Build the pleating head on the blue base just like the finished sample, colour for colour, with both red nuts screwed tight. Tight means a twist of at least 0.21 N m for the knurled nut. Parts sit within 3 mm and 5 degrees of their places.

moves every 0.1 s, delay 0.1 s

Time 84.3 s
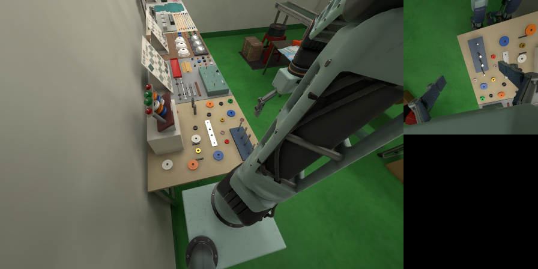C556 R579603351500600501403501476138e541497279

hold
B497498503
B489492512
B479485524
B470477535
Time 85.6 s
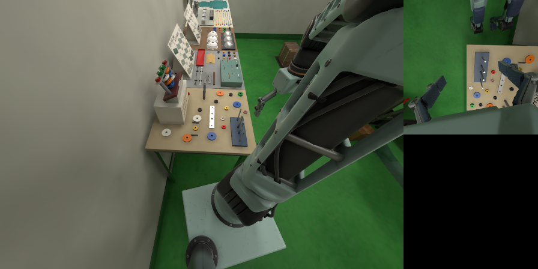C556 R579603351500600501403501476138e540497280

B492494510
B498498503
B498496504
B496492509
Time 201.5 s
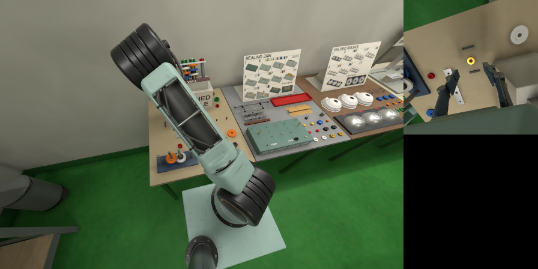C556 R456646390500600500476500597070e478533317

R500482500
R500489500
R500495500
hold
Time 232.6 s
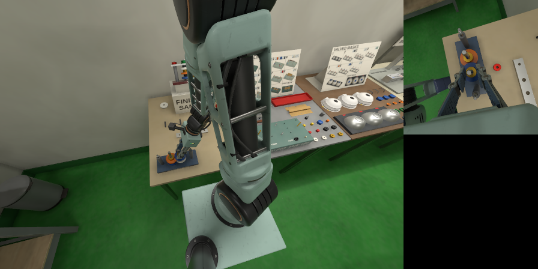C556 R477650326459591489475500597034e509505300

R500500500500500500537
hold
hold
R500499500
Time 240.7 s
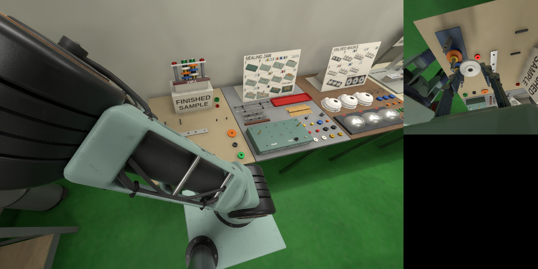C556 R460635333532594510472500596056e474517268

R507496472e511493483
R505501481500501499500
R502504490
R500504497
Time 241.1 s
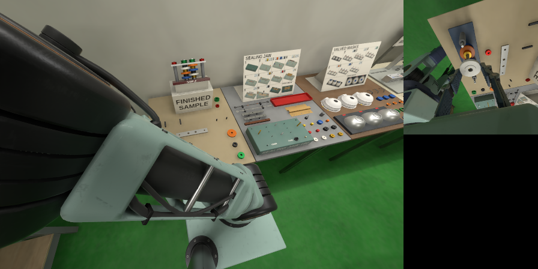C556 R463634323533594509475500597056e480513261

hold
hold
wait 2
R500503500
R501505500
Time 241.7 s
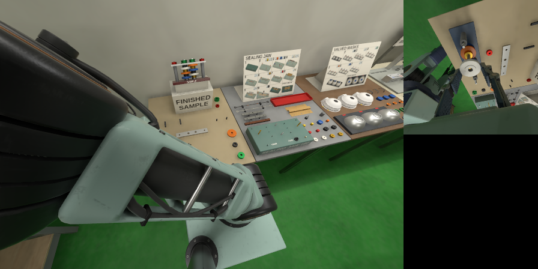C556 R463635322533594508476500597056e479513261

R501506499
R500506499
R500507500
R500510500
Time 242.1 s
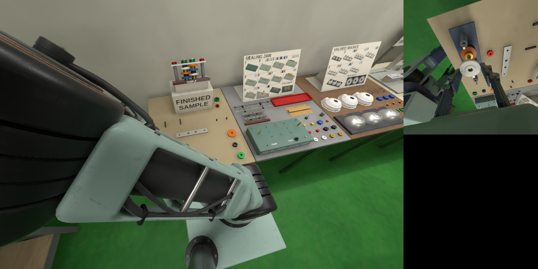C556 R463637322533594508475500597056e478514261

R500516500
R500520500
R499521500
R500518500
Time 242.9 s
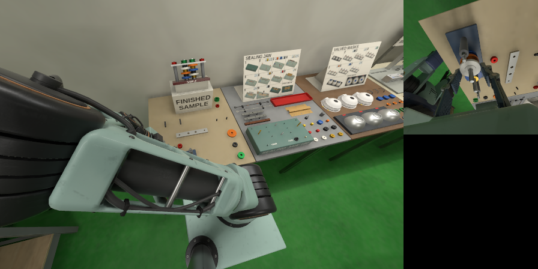C556 R464651322533594508475500597056e470521263

hold
R500500500500500500514
hold
hold
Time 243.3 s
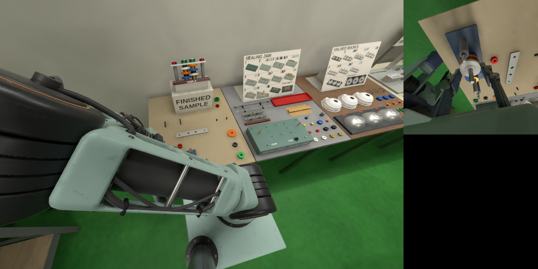C556 R464651322533594508475500597058e470521264

hold
R500495500
R500487500
R504480501
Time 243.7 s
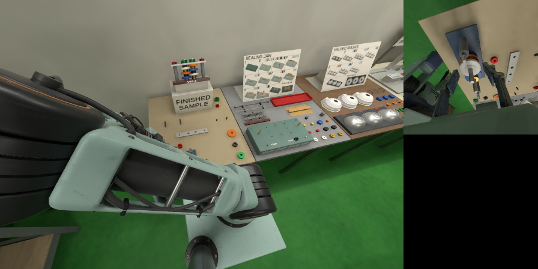C556 R464650322533594508475500597070e470521263

R512477503
R524481507499500501500
R537490511499500502500
R546499514499500503500
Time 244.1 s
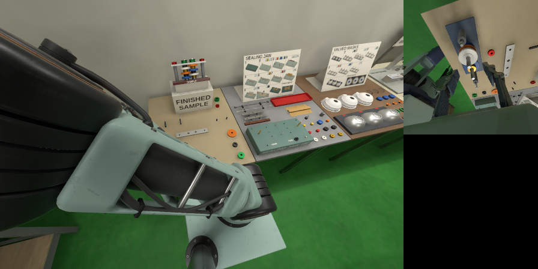C556 R469641324532594508475500597070e478514264

R550505515499501505500
R552508515498500506500
R551508515498500507500
R551508515499500507500
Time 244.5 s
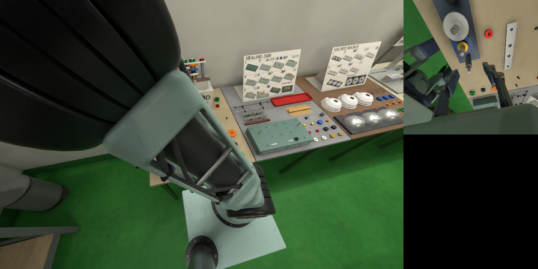C556 R490642331525597506476501597070e489507273

R550508515499500506500
R549507515499500506500
R548507515499500506500
R547507514499500506500e523501531
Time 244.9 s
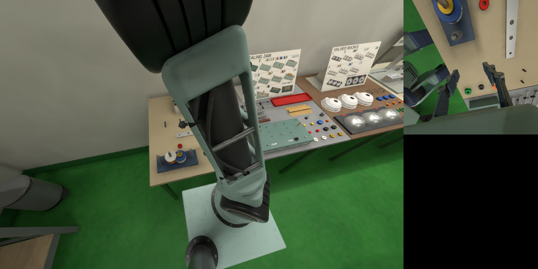C556 R513646338515599503476500597070e501504287

R546508514499500506500
R547508515499500506500
R548507515499500505500
R546507514499500504500
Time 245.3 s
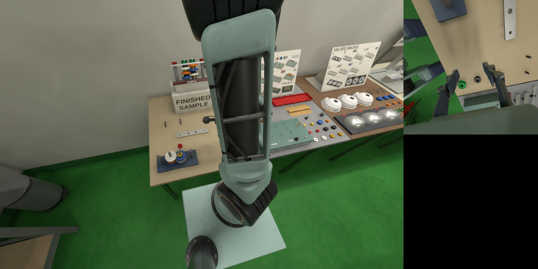C556 R534649345505600501476500597070e513505301

R540508513499500503500
R530509509500500502500
R518509505
R509508502
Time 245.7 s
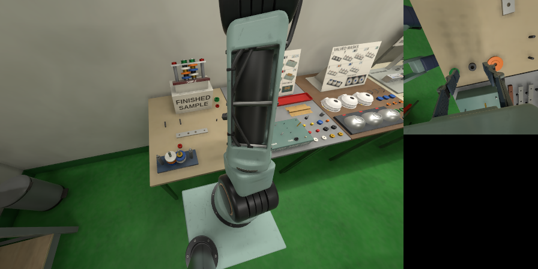C556 R551653350499600499476501597070e523509313

R503505501
hold
hold
R500506500500500500478
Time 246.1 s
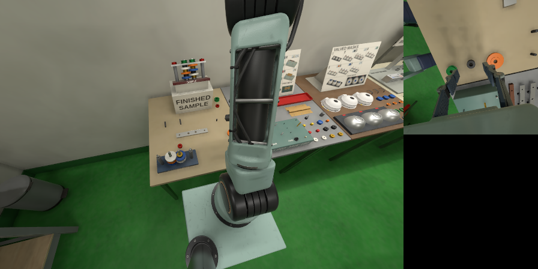C556 R554655351500600500476500597070e525510316

R500512500
R501518501
R501521501
R500520500
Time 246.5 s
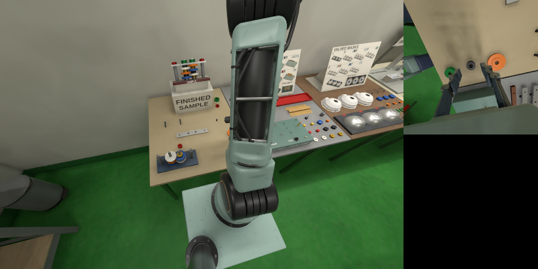C556 R554660351500600500476500597051e526513320

R500516500
R500511500
R500508500
R500504500
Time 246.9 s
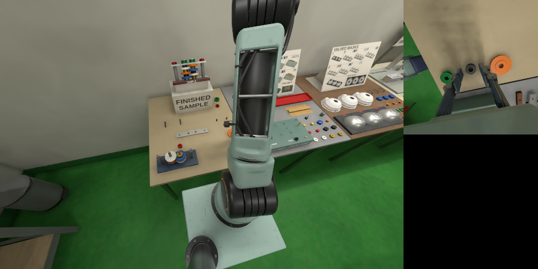C556 R554668351500600500476500597048e530517326

hold
hold
hold
R500500500500500500470
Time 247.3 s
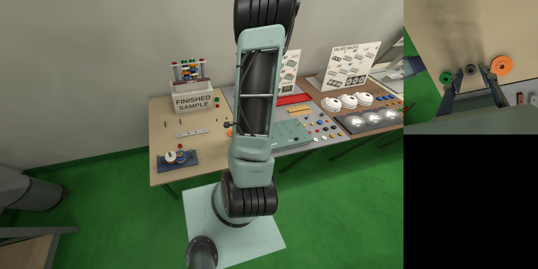C556 R554669351500600500476500597048e530518326

hold
hold
hold
hold
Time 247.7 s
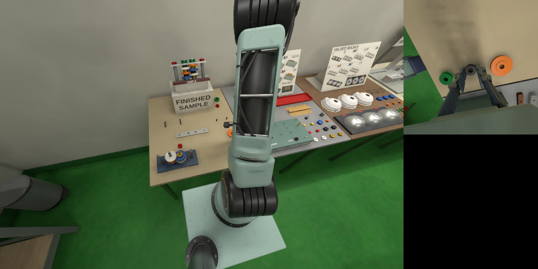C556 R554669351500600500476500597029e530518326

hold
R500499500
R499492500
R496484499
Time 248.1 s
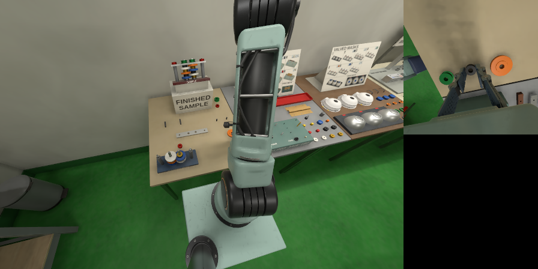C556 R554668351500600500476500597029e530518326

R486477495
R474473491
R463475488
R456478486
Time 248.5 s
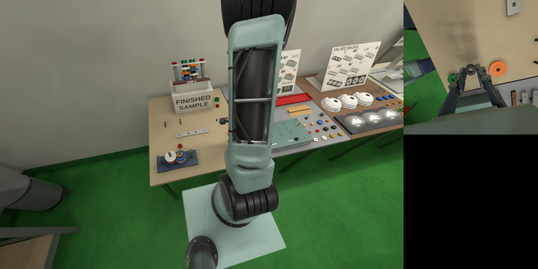C556 R546658348500600500476499597029e523511317

R453480485
R453480485499500500500
R453480485
R453480485
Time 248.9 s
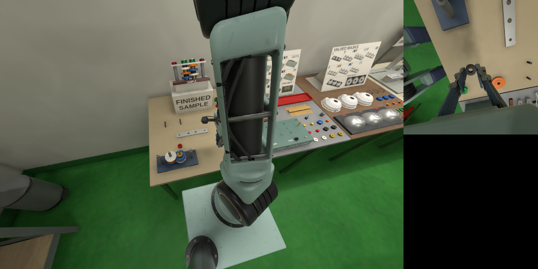C556 R525648342500600500476500597029e514504300

R453480485
R453481485500500500500
R452481486
R453482485
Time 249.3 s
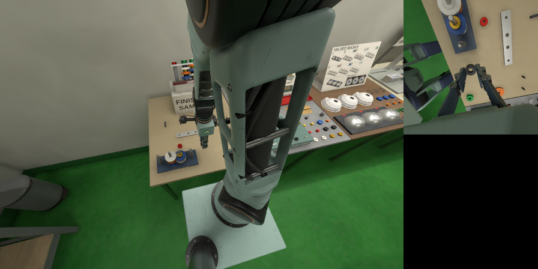C556 R504640335501600501475500597029e513499284

R452483485
R451487485
R451492486
R453497486499500500500e479504494
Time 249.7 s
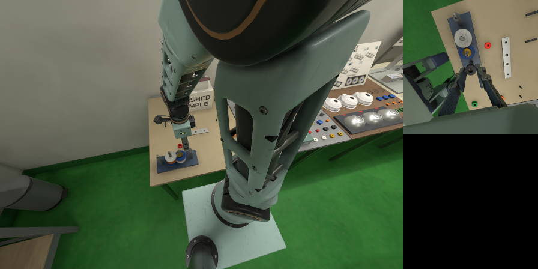C556 R482633328500600500476500597029e515498277

R459500487e477505494
R468503490
R481506494
R490508498
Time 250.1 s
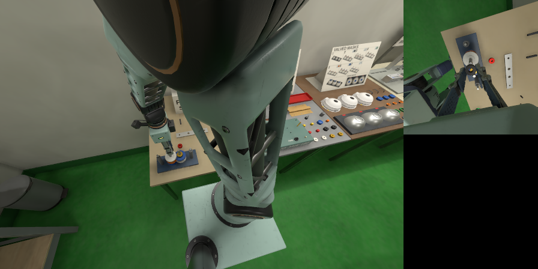C556 R466633322501600500476501597029e505500275

R496506500
hold
R501500500
hold
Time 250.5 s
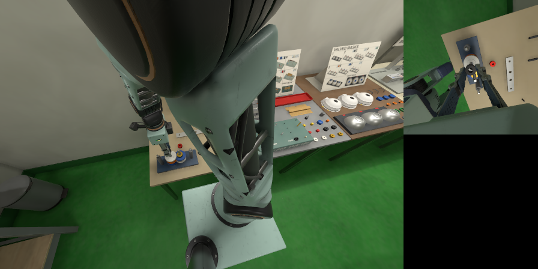C556 R464635322500600499476501597029e502501275

hold
hold
R501503501
R502506502
R501507502
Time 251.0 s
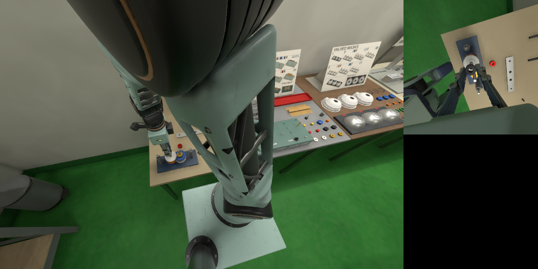C556 R465636322500600499476501597029e502501276

R500507500
R500509499
R501512500
R501517500
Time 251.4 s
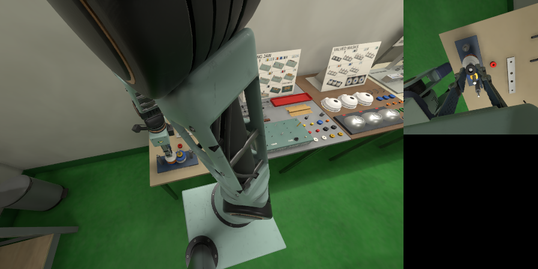C556 R465640323500600499476501597029e499503277

R501519500
R501517500
R501511500
R501506500
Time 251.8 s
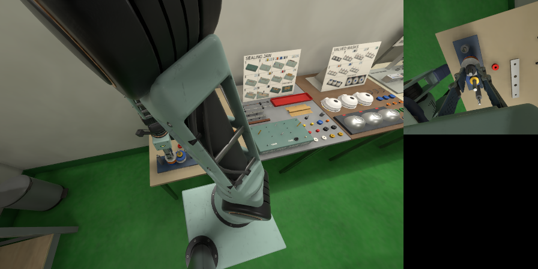C556 R465647323500600499476501597029e494505280

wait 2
R501500500500500500540
R501500500500500500540
R501500500500500500540
R501500500500500499540
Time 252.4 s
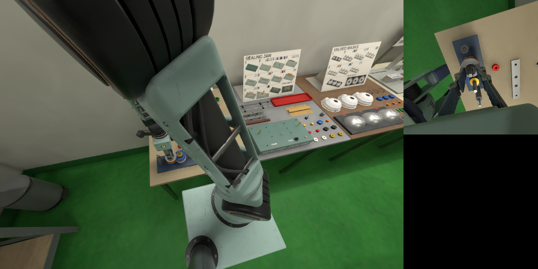C556 R465648323500600500476500597029e492506280

R501500500500500499540
R500500500500500500540
R500500500500500500530
hold
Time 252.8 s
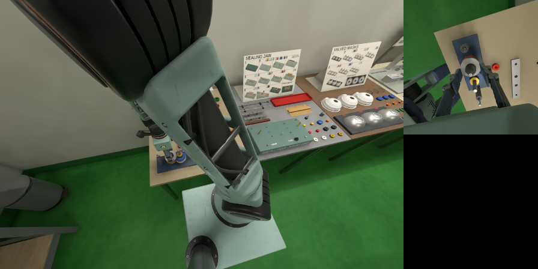C556 R465648323500600500476500597060e492506280

hold
hold
R500499500
R500492500
R501485501
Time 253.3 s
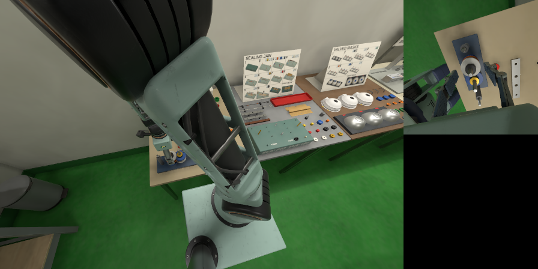C556 R465648323500600500476500597076e492506280

R508478505
R517475510
R529479516
R538484521
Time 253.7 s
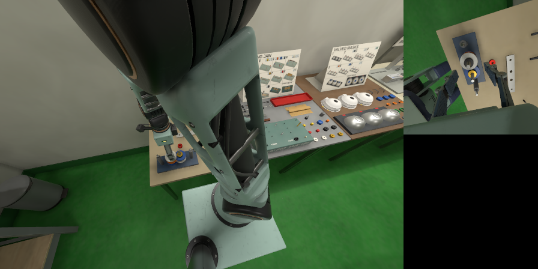C556 R469639325500600500476500597076e501502278

R542491523500500500500
R544497523
R545503524
R544508524
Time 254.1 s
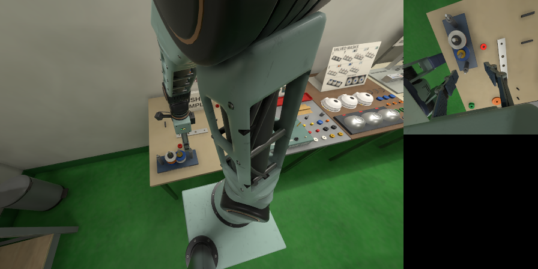C556 R487634335499600500476500597076e511499280

R543511524
R542512524500500500500
R542513524
R543514524
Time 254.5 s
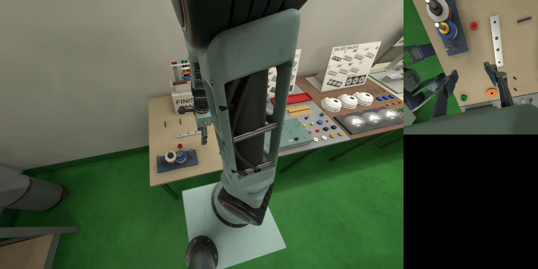C556 R506638346499600499476500597076e510501289

R542513524
R542513524
R543513524
R543513524
